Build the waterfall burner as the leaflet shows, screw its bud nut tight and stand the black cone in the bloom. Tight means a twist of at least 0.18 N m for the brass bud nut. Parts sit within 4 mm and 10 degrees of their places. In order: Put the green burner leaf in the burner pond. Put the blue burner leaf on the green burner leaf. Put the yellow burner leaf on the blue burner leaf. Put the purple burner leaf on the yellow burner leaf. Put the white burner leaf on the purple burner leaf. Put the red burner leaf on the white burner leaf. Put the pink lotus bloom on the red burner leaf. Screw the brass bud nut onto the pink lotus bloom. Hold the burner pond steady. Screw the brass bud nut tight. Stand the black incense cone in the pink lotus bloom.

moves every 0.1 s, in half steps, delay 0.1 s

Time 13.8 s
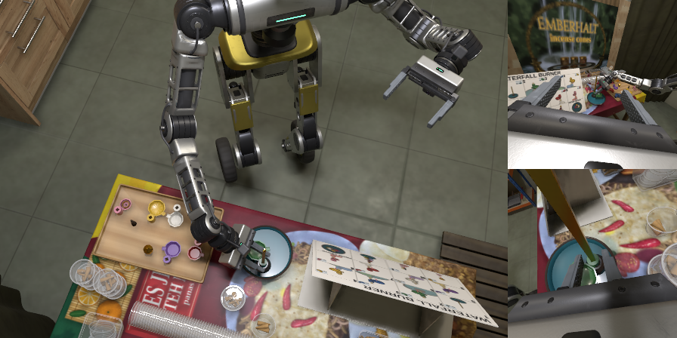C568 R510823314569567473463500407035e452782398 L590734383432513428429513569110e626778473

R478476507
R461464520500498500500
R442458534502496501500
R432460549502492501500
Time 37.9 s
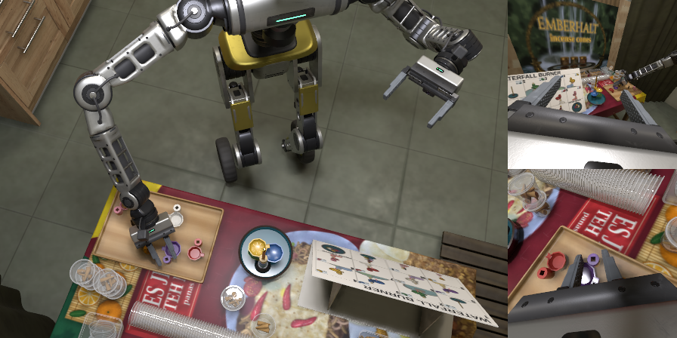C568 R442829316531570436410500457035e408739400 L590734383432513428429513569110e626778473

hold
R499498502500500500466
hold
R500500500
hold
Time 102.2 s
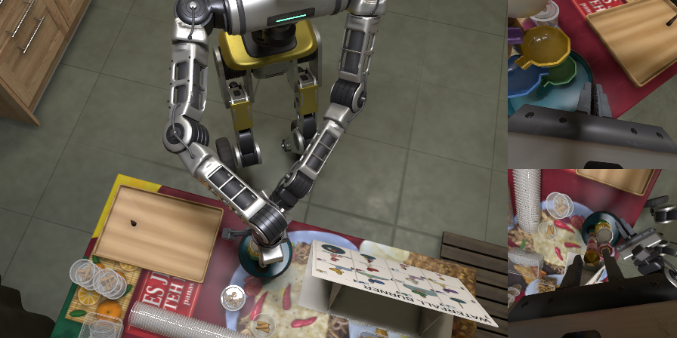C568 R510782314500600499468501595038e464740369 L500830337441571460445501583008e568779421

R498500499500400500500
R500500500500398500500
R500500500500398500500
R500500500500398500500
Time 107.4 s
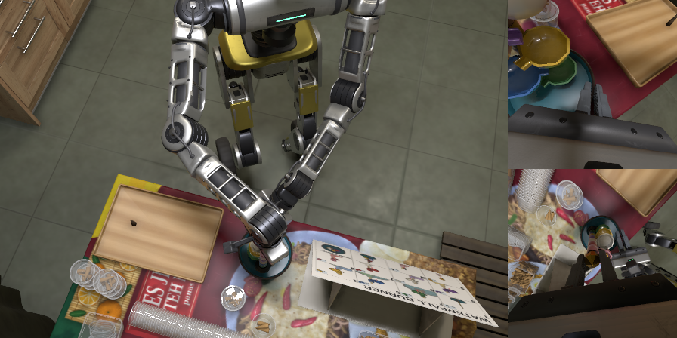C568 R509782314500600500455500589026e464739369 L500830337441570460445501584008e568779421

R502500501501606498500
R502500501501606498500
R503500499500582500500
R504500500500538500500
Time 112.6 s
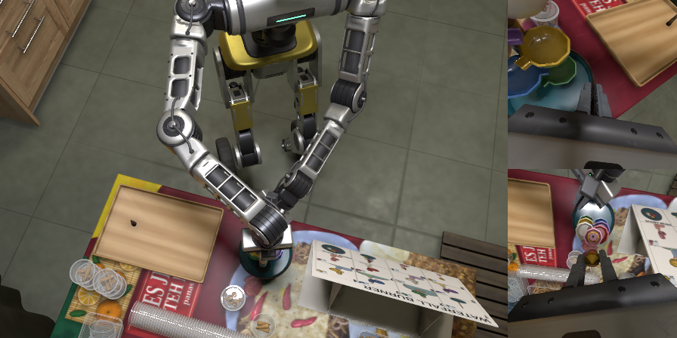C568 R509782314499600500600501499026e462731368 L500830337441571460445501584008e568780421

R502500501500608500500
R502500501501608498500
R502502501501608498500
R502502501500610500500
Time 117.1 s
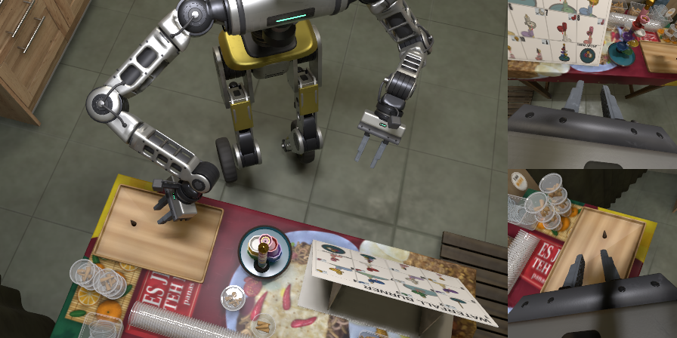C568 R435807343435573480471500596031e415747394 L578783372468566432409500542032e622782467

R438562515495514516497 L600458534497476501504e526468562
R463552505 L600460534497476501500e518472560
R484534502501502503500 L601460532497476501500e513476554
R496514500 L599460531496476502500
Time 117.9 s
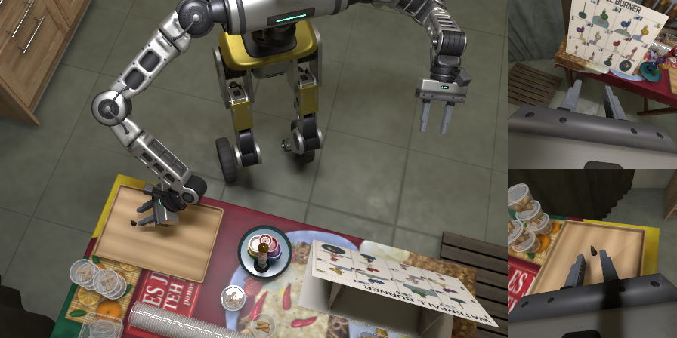C568 R421822346425564486481500598028e416752396 L618766386492562422401500511040e630771488

hold
hold
hold
R481518497
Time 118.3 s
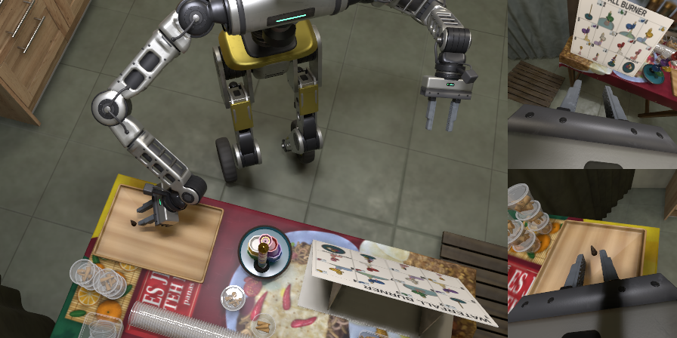C568 R421822346425564486481500598028e415752396 L620766386493563422400500509040e630771489

R461534494
R459534493
R470526495
R485514497
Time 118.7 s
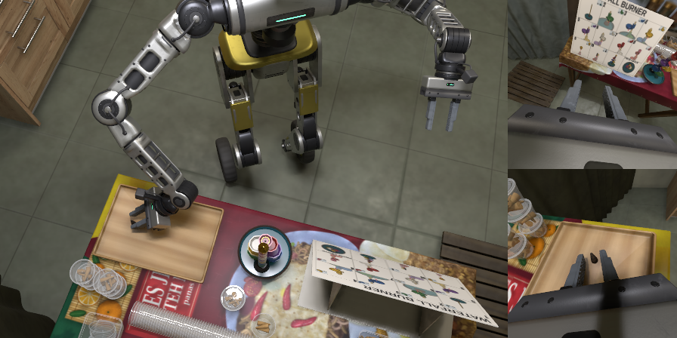C568 R414828345424564486482500598028e415753397 L620765386493563422400500509040e630771489

hold
hold
R500500500500500500497
hold
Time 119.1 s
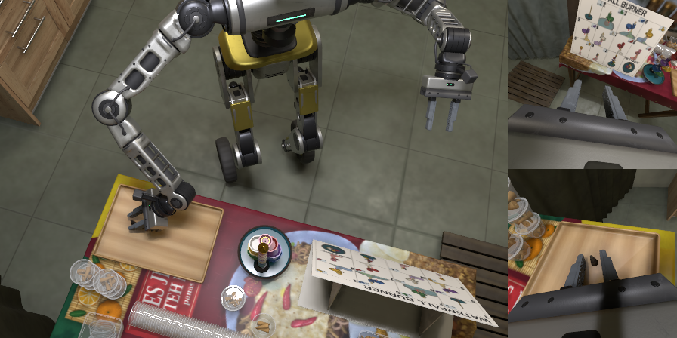C568 R413829345425564486481500598026e415754398 L620765386493562422400500509040e630771489

R500500500500500500497
hold
R500500500500500500497
hold
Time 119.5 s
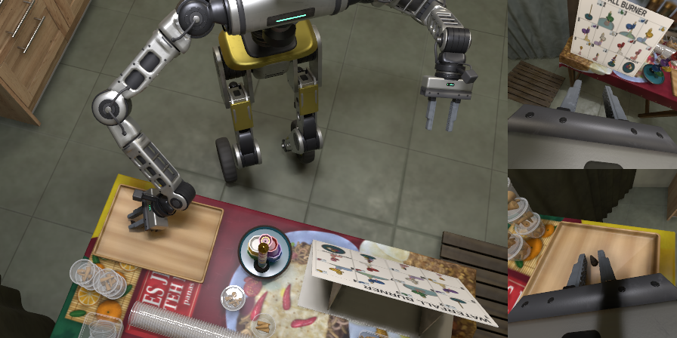C568 R413829345425564486481500598019e415754398 L620766386493562422400500509040e630771489

R500500500500500500497
hold
R500500500500500500497
hold
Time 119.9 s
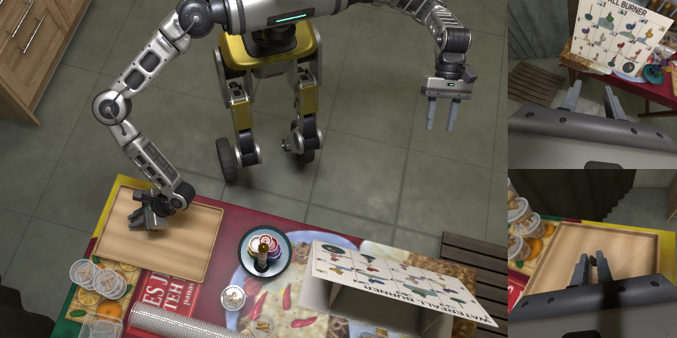C568 R413829345425564486481500598013e415754398 L620766386493562422400500509040e630771489

R500500500500500500497
hold
R500500500500500500497
hold
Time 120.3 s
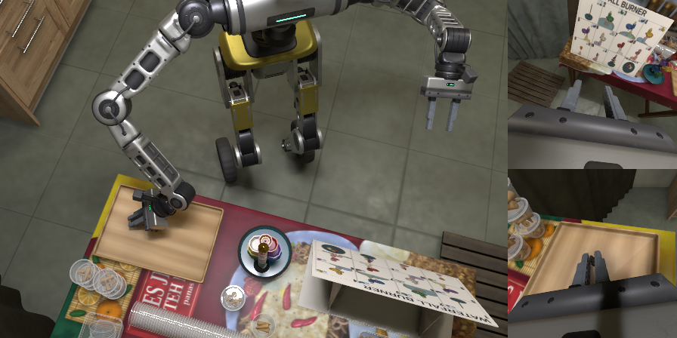C568 R413829345425564486481500598010e415754398 L620766386493562422400500509040e630771489

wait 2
R500474500
R504448498
R520428487500494500500
R541420477500486500500
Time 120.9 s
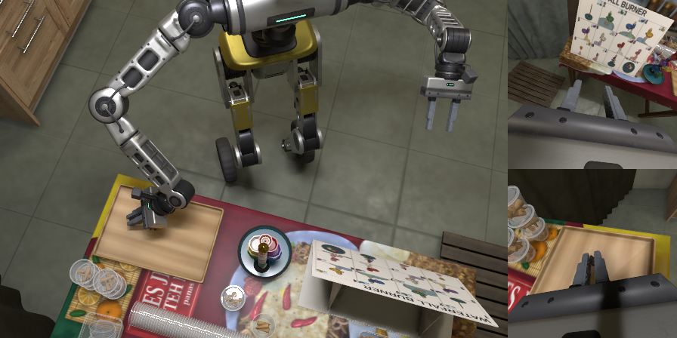C568 R413824344425564485481500598009e413751398 L620765386493562422400500509040e630771489

R562424464500478500500
R577436455500474500500e519486471
R585444453500472500500
R588446457500472500500e531490463
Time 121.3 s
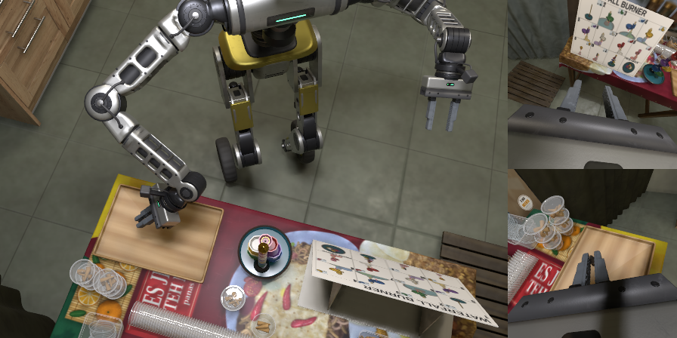C568 R426807337428564474467500594009e414747395 L620765386493562422400500509040e630771489

R590446461500472500500e532476459
R594450466500468500500e536468456
R596452469500468500500e537460457
R600456474500468500500e542458458
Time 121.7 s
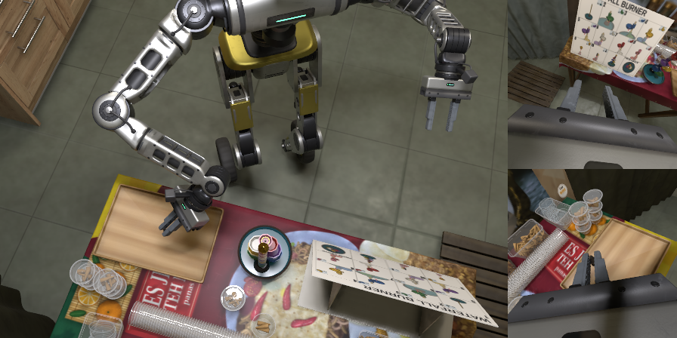C568 R446796328436564458446500584009e421742386 L620766386493563422400500509040e630771489

R603460481500466500500e543468463
R606464488500464500500e546466466
R609468494500464500500e546474470
R612472501500464500500e548488474
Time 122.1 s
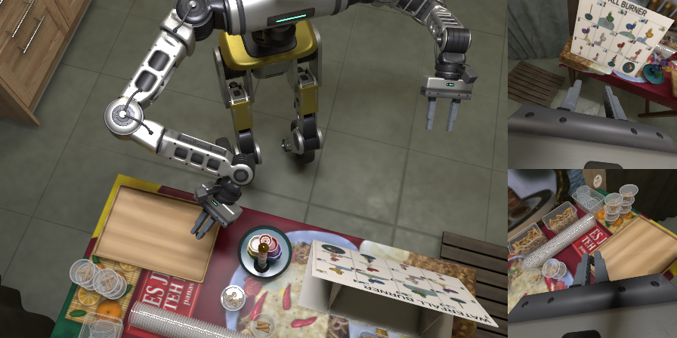C568 R469787324448564443426500567009e431734378 L620766386493563422400500509040e630771489

R611480510500464500500e549494477
R610484514500464500500e552496479
R610488521500464500500e551494481
R603492524500466500500
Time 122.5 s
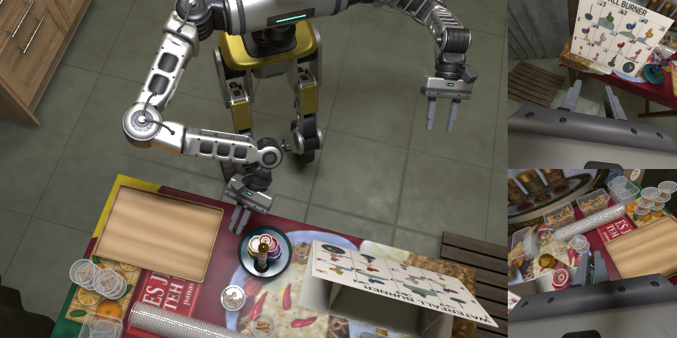C568 R494781326466564431411500545009e442732372 L620765386493563422400500509040e630771489

R581496522500472500500
R557496515499480497500 L500498500
R530500510501490498500
hold
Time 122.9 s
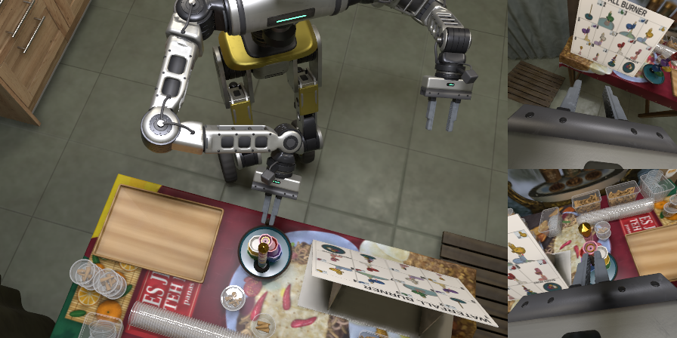C568 R512780330481564425403500525009e451732369 L620765386493563422400500509040e630771489

R500500500500500500500
hold
hold
hold
R493500478
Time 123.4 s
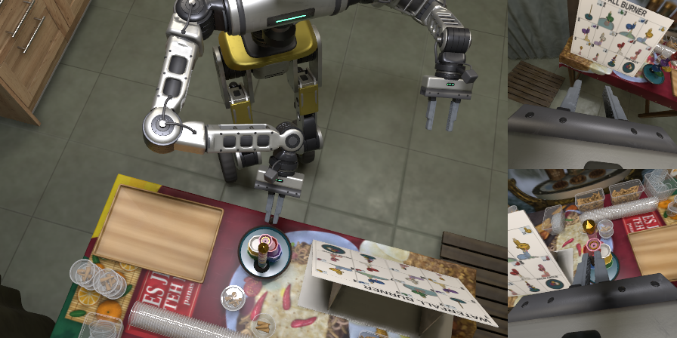C568 R513780331482564425403500524009e452732369 L620765386493562422400500509040e630771489

R485500457
R484500451
R485502457
R491508473
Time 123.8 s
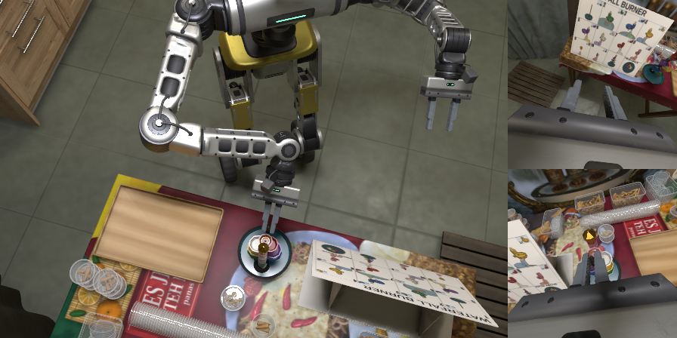C568 R511780324482564426403500524009e450731370 L620765386493562422400500509040e630771489

R496512488
R499510497
hold
hold
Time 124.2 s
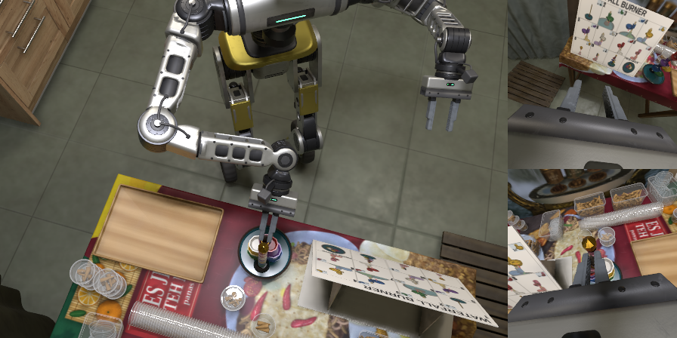C568 R509782320482564426403500524009e449732370 L620765386493563422400500509040e630771489

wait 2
R501502498
R501506498
R500508500
R500508500
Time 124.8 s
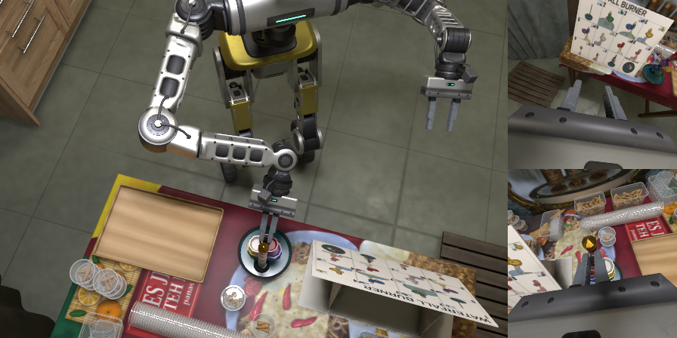C568 R509783320482564426403500524009e449732370 L620765386493562422400500509040e630771489

R500508500
hold
hold
hold
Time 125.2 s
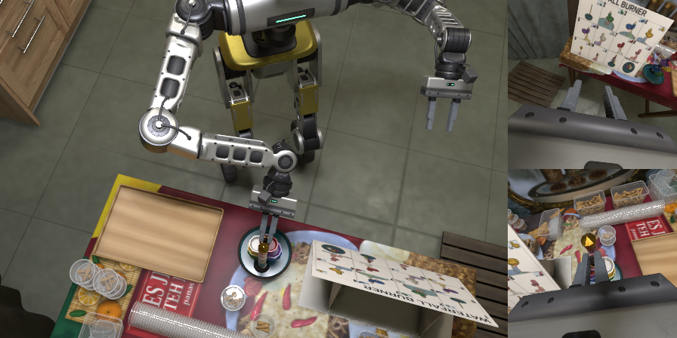C568 R509784320482564425403500524009e450733370 L620765386493562422400500509040e630771489

R500500500500500500519
hold
hold
hold
R502494508
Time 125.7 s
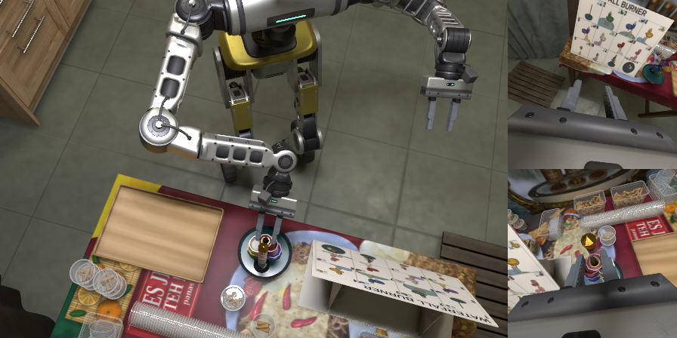C568 R509784320482564425403500524028e450733370 L620765386493562422400500509040e630771489

R505480525
R508464539
R512452548e502474497
R515442555e513456494
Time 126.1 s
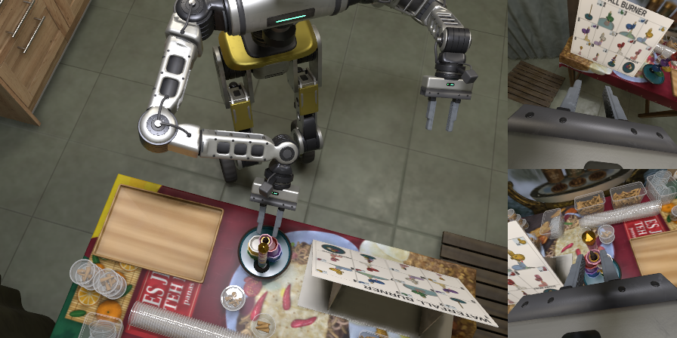C568 R510780325482564425403500524028e449732370 L620765386493562422400500509040e630771489

R517434561e520432494 Le499498502
R513438556e521426497
R509452541e516436501
R506472523e515456503
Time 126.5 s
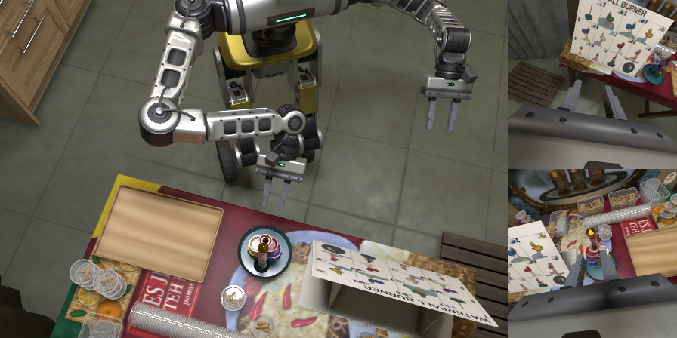C568 R514766337482564425403500523028e453719369 L620765386493562422400500509040e630771489

R502490508
hold
hold
R500500500
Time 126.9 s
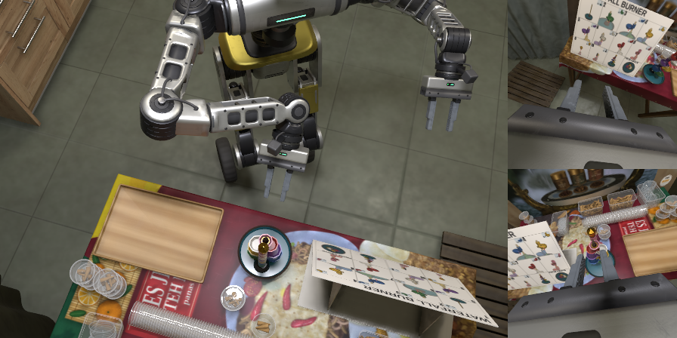C568 R514763340482564425403500524028e454713369 L620765386493563422400500509040e630771489

hold
hold
hold
hold
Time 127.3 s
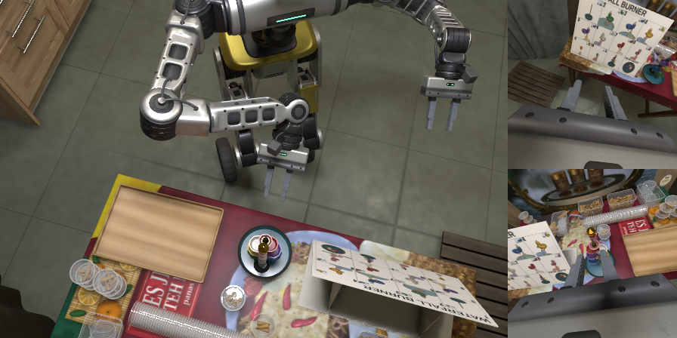C568 R514763340482564425403500524028e455713369 L620765386493562422400500509040e630771489

hold
hold
hold
hold
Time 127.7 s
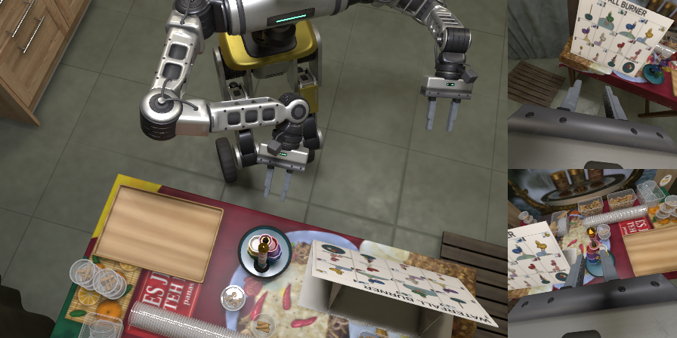C568 R514763340482564425403500524028e455713369 L620765386493562422400500509040e630771489

done
